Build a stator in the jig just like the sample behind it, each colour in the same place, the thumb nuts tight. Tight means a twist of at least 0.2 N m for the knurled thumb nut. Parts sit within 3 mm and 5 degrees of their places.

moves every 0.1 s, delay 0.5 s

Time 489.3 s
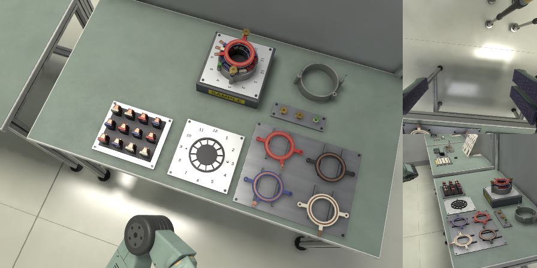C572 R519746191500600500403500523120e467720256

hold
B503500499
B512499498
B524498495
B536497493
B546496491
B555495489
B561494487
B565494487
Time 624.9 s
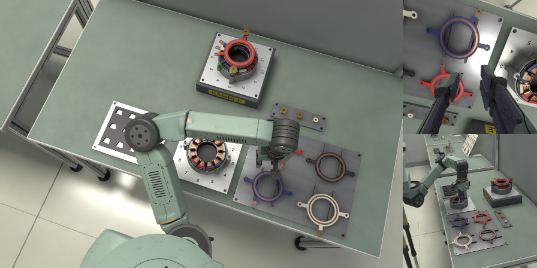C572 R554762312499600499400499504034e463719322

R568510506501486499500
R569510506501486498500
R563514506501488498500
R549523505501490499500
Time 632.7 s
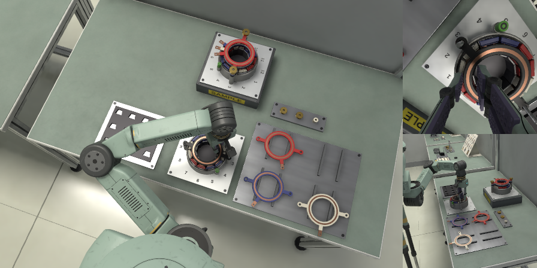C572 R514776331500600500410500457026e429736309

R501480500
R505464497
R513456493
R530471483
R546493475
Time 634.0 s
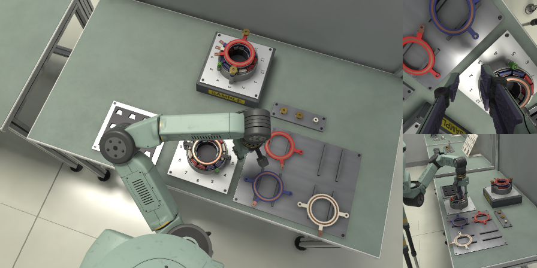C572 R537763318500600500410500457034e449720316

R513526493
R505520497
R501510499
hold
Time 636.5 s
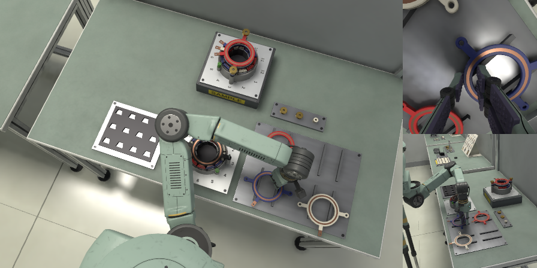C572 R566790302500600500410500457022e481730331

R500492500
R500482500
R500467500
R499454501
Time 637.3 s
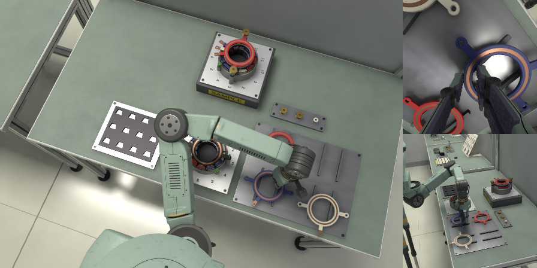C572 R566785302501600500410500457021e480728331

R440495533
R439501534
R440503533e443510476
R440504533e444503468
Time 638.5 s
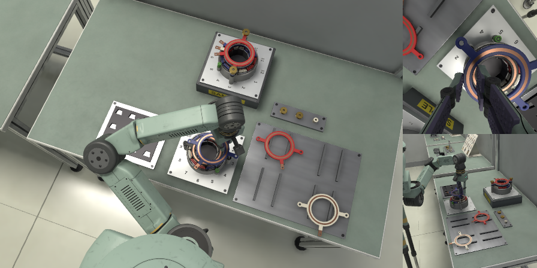C572 R517762329501600500410501457021e434728310

R501503500
R501506500
R500508500
R499507500
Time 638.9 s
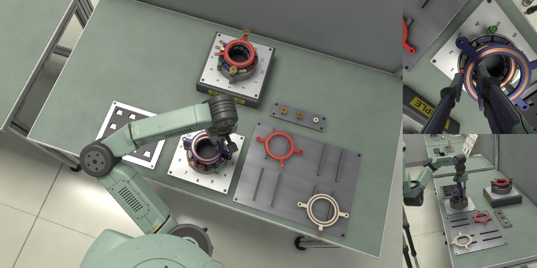C572 R514765331500600500410500457021e431731308

R499507500
R500507500
R501510500e499499498
R501512500e498494495
R500512500e498493494
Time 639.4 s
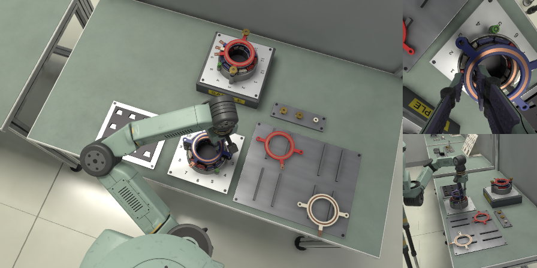C572 R514767331500600500410500457021e430732309

R500511500e498494495
hold
hold
R499500500
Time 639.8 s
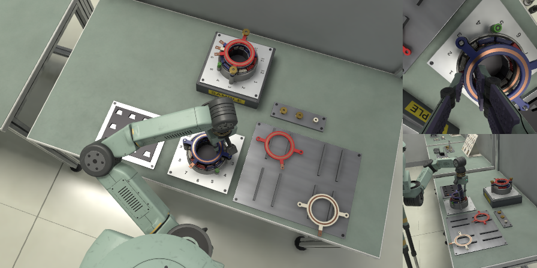C572 R514770331500600500410500457021e430733308

hold
R500500500500500501513
hold
hold
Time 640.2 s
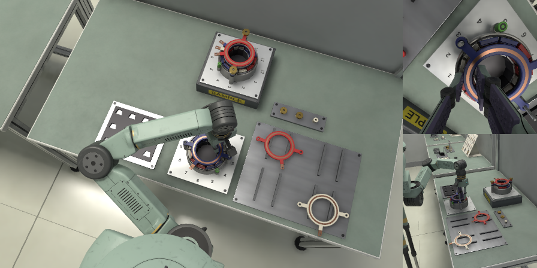C572 R514775331500600500410500457021e429730307

hold
R500499500
R500490500
R501479499
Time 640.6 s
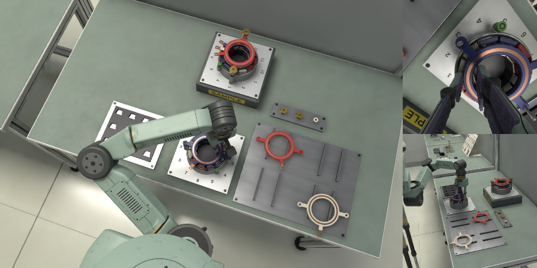C572 R514775331500600500410500457022e429730306

R509465496
R520460491500499500500
R537473482
R552493474500498500500e540484522
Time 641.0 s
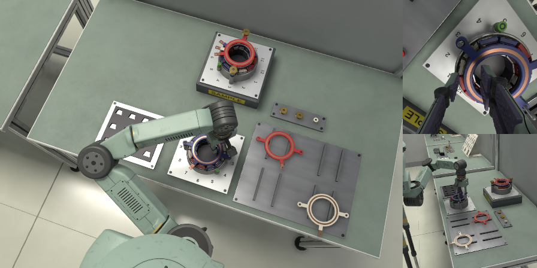C572 R514774331499600500410499457034e429730307

R559506471e547492528
R561508470500498499500e554500532
R560507470e557502530
R559508470500499499500e563509529
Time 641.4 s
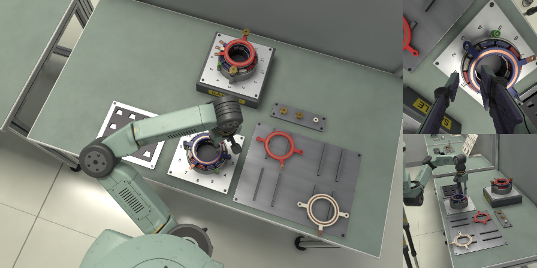C572 R518762329500600500410500456034e434723307

R560508470500498500500e566505522
R561508470e568506517
R560507470500498499500e568506510
R561508469
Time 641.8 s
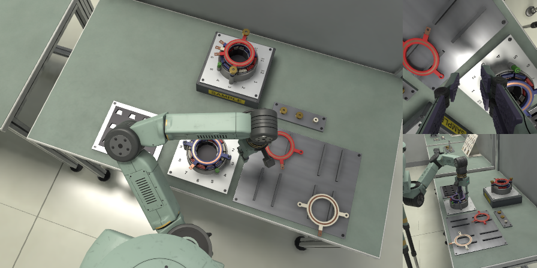C572 R541761318499600500411499454034e453719318

R561509470
R559508471500499499500e565510494
R560509470500498498500e566515491
R557512472e559512486
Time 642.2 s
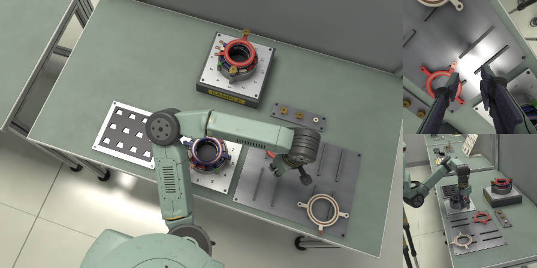C572 R565764305499600500412499452034e480720327

R546519478500499499500
R530526486500499499500
R516526494
R506521498
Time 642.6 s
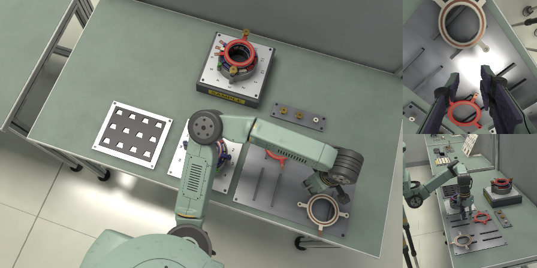C572 R590767293499600500413499451034e508722326

R501511500
hold
hold
hold
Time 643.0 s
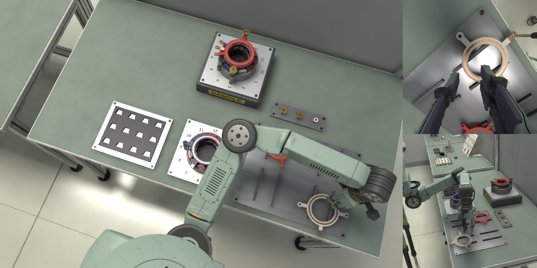C572 R609774283499600500414499449034e528726321

R500507500
R500514500
R500519501
R500518501
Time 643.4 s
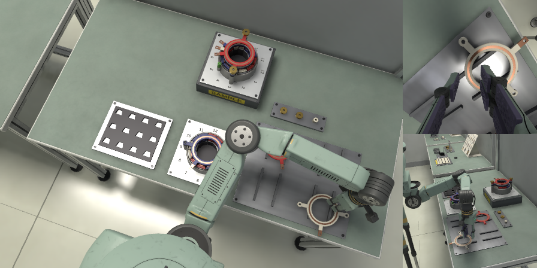C572 R611780283500600500414500449034e530729321

R500516500
R500512500
R500507500
hold
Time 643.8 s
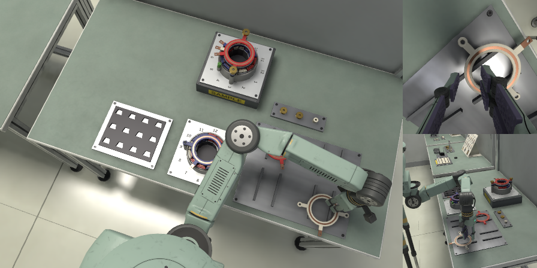C572 R611783283500600500414500449034e530730322

hold
R500500500500500500476
hold
hold
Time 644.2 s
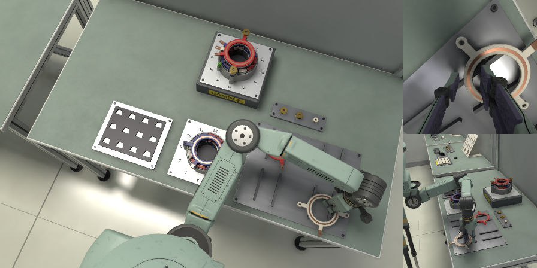C572 R611789283500600500414500449034e530733323

hold
hold
hold
hold
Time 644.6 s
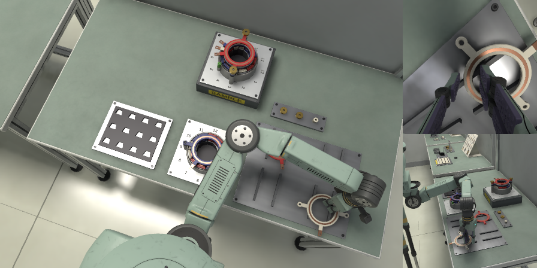C572 R611790283500600500414500449030e530733323

hold
hold
hold
R500492500
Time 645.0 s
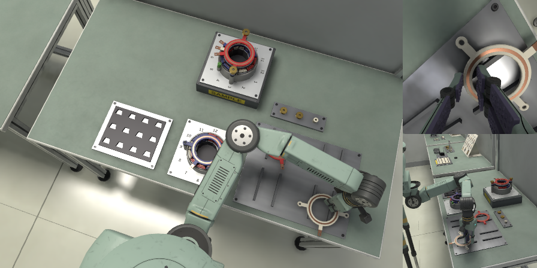C572 R611790283500600500414500449021e530734323

R500481500
R500464500
R498451501
R489442505
R476444511
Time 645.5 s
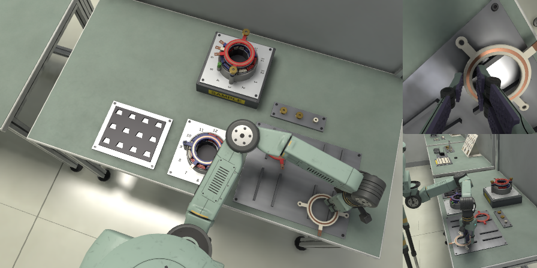C572 R611790283500600500414500449021e530734323

R459464520500501501500
R445483528500502501500
R438496532500502501500
R435500533
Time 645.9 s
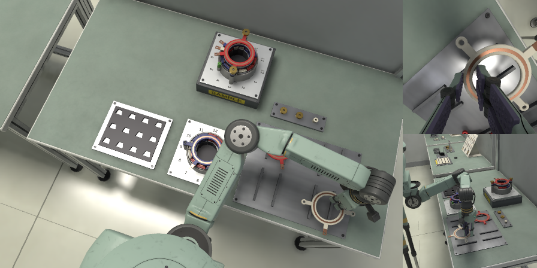C572 R610773283500600500414500449021e529728321

R436502531500502501500
R437503531
R435503532499502501500e432515502
R434502533e428507492
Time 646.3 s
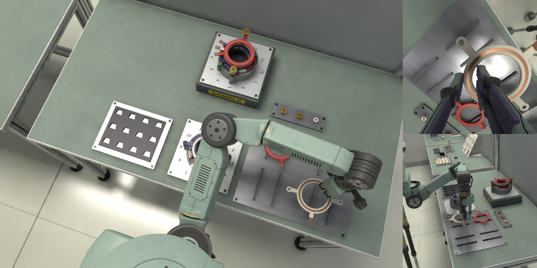C572 R592760292501600500413501450021e514721324

R435502532500502502500e427501483
R436502532500502502500e431499476
R436502532500502501500e433498469
R437502531e438501466
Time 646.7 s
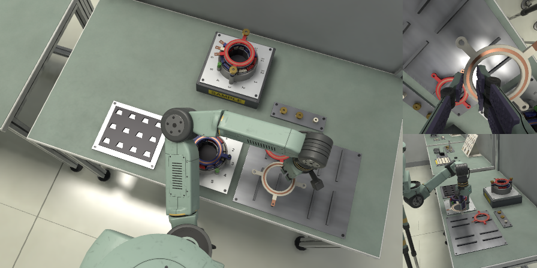C572 R566761305501600501412501452021e486726330

R444503527500501501500e450498465
R452504524500501501500e461501470
R467507517500501501500e475506482
R481509510e486508492
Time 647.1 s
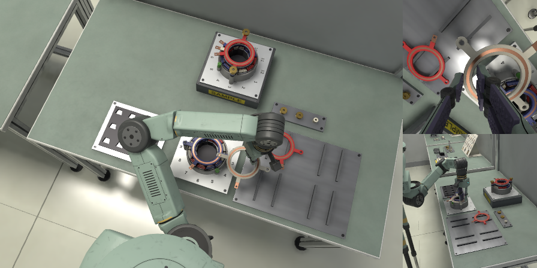C572 R539761318500600500411500455021e457728324

R493508504
R498503501
hold
hold
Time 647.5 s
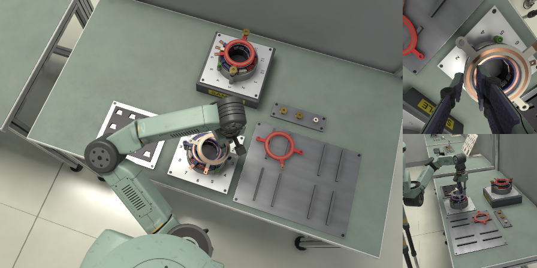C572 R517762329501600500410500456021e435728311

R500503500
R500506500
R500508500
R500508500
R500509500e498500498
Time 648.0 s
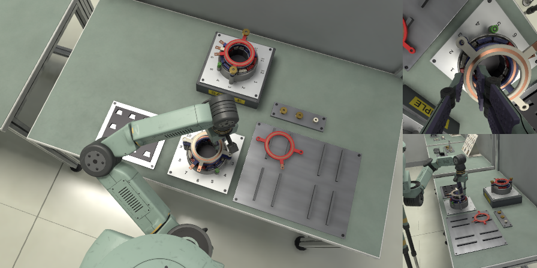C572 R514765331500600500410500456021e431730308

R500510500e497496495
R500511500e497494494
R500511500e497495495
R500507500e498496497
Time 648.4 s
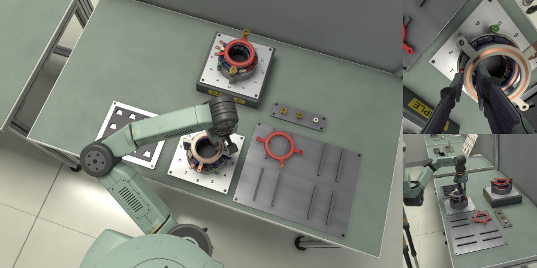C572 R514767331500600500410500456021e431731309

hold
hold
hold
R500500500500500500513
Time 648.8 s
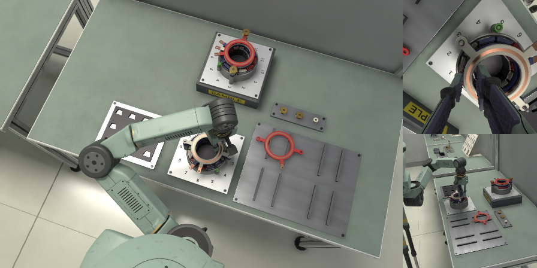C572 R514771331500600500410500456021e430731307

hold
hold
hold
hold
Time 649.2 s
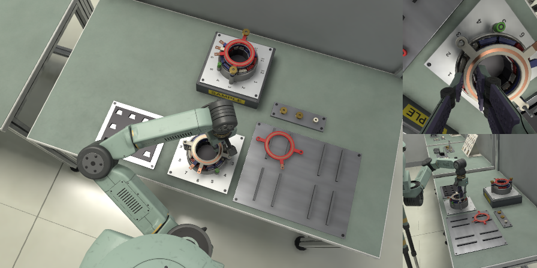C572 R514773331500600500410500456021e429730306

hold
R500495500
R500485500
R507474501
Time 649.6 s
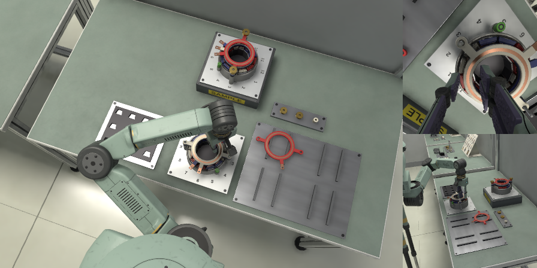C572 R514773331500600500410500456034e429730306

R519466503
R535472504
R551490506
R562507507
R566513508e558502534
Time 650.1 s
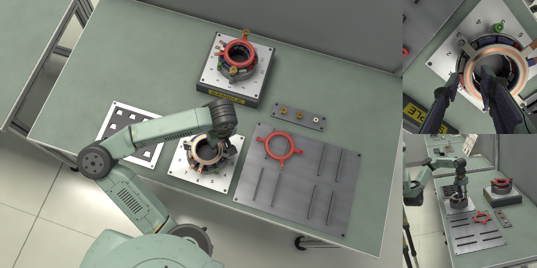C572 R514770331500600500410500456034e429729306

R566513508e560509533
R566512508
R566513508
R564514508
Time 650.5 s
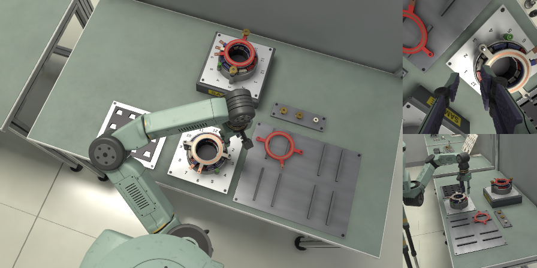C572 R527760332500600500410500456034e442721313

R553519507
R540527505
R524530503
R510525502
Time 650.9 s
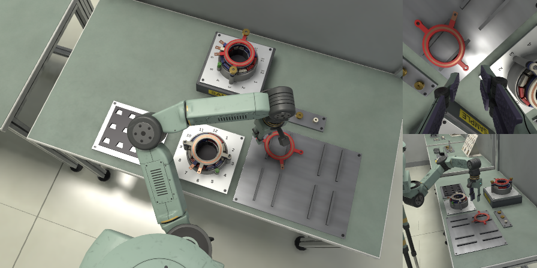C572 R554765336499600499410499456034e467722325

R503515500
R500507500
hold
hold
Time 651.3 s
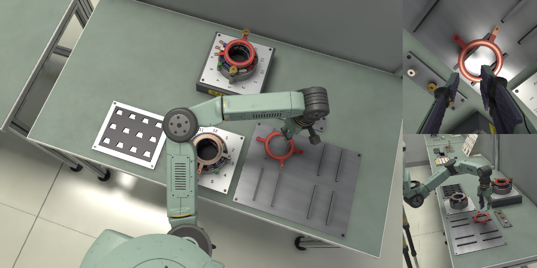C572 R576773338499600499410499456034e488725330

hold
R500507500
R500514500
R500518500
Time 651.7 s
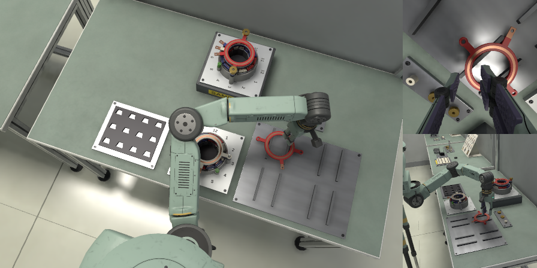C572 R579780338500600500410500456034e490728331

R500518500
R500516500
R500512500
R500506500
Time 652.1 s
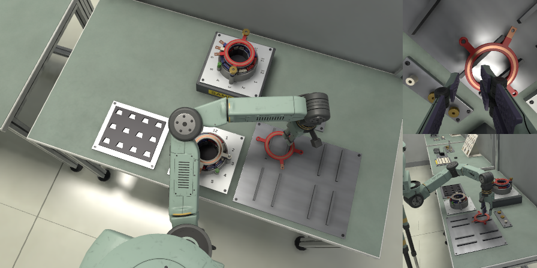C572 R579781338500600500410500456034e489728331

hold
hold
R500500500500500500476
hold
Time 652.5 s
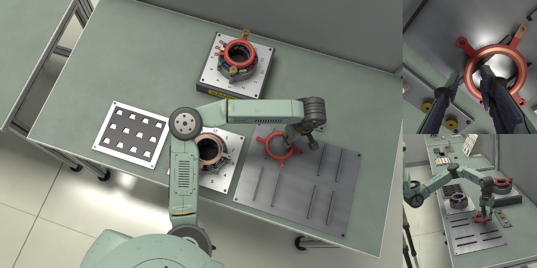C572 R579788338500600500410500456034e489732332

hold
hold
hold
hold
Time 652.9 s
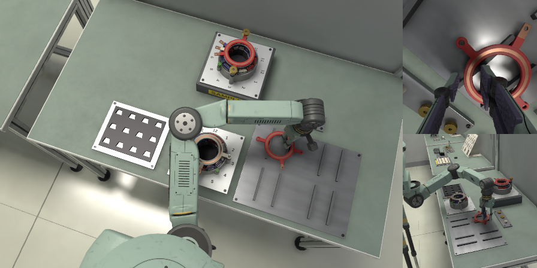C572 R579790338500600500410500456034e489732333

hold
hold
hold
hold
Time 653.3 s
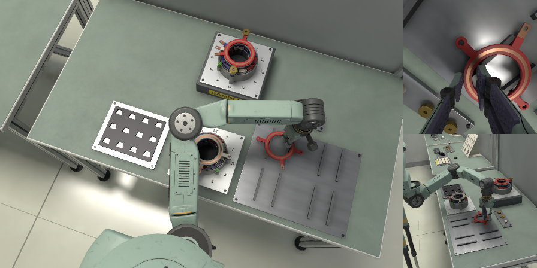C572 R579790338500600500410500456021e489732333

R500492500
R500481500
R500463500
R497449500
R486443498
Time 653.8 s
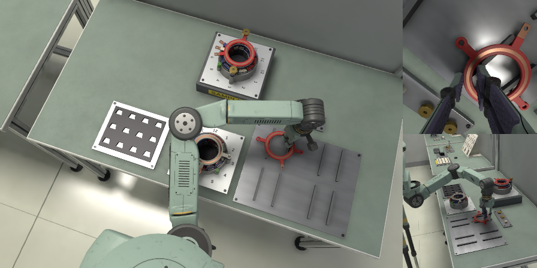C572 R579790338500600500410500456021e489732333

R471445497
R452464494
R437484492
R430498492
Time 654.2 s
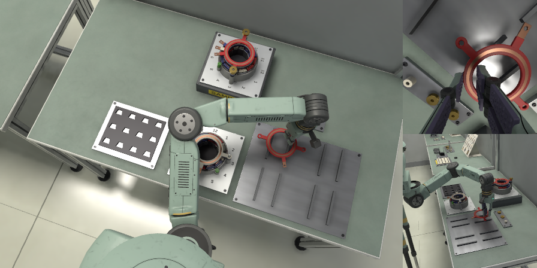C572 R579779338500600500410500456021e489729331

R426502492
R427503491
R429504491
R436504492e446514472
